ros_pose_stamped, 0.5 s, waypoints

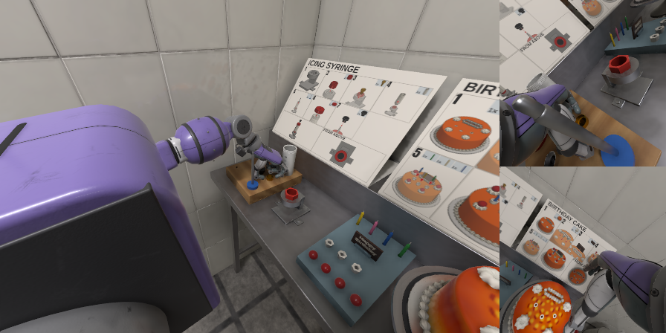R 477 -85 386, 0 0 -100, 100 0 0, 96, tips 15 -12 123, 21 106 124, 4 106 125, -13 107 122. L 486 480 34, 0 0 -100, -91 42 0, 22, tips 16 -21 107, 17 -73 107, 6 -44 75, -10 -40 67. Base. Head 58 35. Camera 152 75 459, 43 69 -58, 85 -53 0
right_pose: {position: {x: 0.4773, y: -0.0851, z: 0.3856}, orientation: {x: -0.707, y: -0.707, z: 0.000, w: 0.000}}
right_gripper: {position: 0.0960}
right_thumb: {thumb_x: 0.0149, thumb_y: -0.0119, thumb_z: 0.1231}
right_index: {index_x: 0.0211, index_y: 0.1056, index_z: 0.1242}
right_middle: {middle_x: 0.0039, middle_y: 0.1062, middle_z: 0.1253}
right_ring: {ring_x: -0.0125, ring_y: 0.1067, ring_z: 0.1216}
left_pose: {position: {x: 0.4864, y: 0.4796, z: 0.0343}, orientation: {x: 0.537, y: -0.844, z: 0.000, w: 0.001}}
left_gripper: {position: 0.0220}
left_thumb: {thumb_x: 0.0163, thumb_y: -0.0212, thumb_z: 0.1065}
left_index: {index_x: 0.0167, index_y: -0.0728, index_z: 0.1073}
left_middle: {middle_x: 0.0061, middle_y: -0.0436, middle_z: 0.0748}
left_ring: {ring_x: -0.0100, ring_y: -0.0403, ring_z: 0.0665}
base: {forward: 0.0000, left: 0.0000, turn_left: 0.000}
head: {pan: 1.013, tilt: 0.618}

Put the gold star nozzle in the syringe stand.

right_pose: {position: {x: 0.4773, y: -0.0852, z: 0.3856}, orientation: {x: -0.707, y: -0.707, z: 0.000, w: 0.000}}
left_pose: {position: {x: 0.4866, y: 0.4801, z: 0.0333}, orientation: {x: 0.537, y: -0.843, z: 0.000, w: 0.001}}
left_gripper: {position: 0.0153}
left_thumb: {thumb_x: 0.0173, thumb_y: -0.0263, thumb_z: 0.1065}
left_index: {index_x: 0.0167, index_y: -0.0676, index_z: 0.1078}
left_middle: {middle_x: 0.0069, middle_y: -0.0435, middle_z: 0.0744}
left_ring: {ring_x: -0.0100, ring_y: -0.0403, ring_z: 0.0666}
base: {forward: 0.0000, left: 0.0001, turn_left: 0.000}
